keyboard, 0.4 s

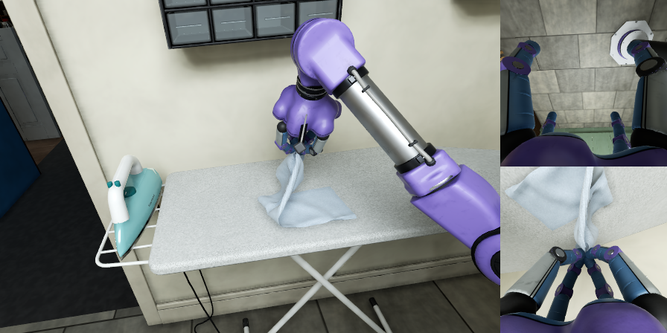R 94 330 614, -5 89 45, -49 -42 77, 0, tips 0 -9 178, 13 4 177, 1 10 180, -8 1 180. L -191 277 -96, 0 100 0, 65 0 76, 195, tips 0 110 179, 110 0 179, 0 -110 179, -110 0 179. Camera 1357, -4 52 85, 100 7 0

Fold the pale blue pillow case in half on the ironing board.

R> a23 r21 w24 i2 q16 l8
